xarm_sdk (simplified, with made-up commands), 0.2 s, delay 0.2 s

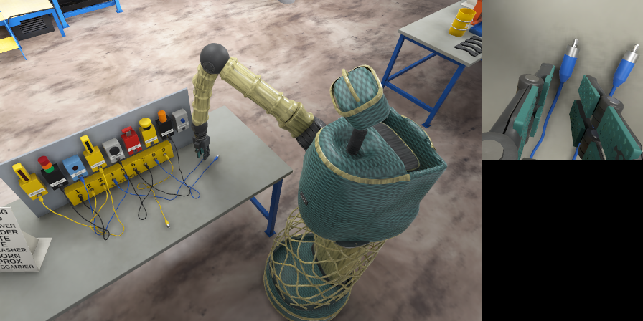R 493 -615 46, 0 0 -100, -68 73 0, 30. Base. Camera 683 604 1433, -21 -61 -76, -95 32 1
arm.set_servo_cartesian([493.5, -615.4, 46.5, -179.9, -0.2, -136.9])
arm.set_gripper_position(225)
base.move(0.0, 0.0, 0.0)

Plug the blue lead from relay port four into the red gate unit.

arm.set_servo_cartesian([493.1, -616.7, 17.6, -179.9, 0.1, -137.1])
